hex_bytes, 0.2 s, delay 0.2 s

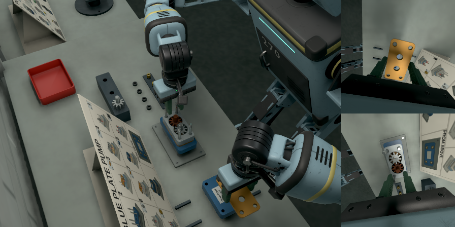R 3 836 670, 0 100 0, -89 0 -45, 28. L 153 795 378, 0 100 0, -89 0 -45, 58. Base. Camera 992, -1 79 61, 100 1 0

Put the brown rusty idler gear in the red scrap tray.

8037F7873800800800BF6800800800800800800909800800800
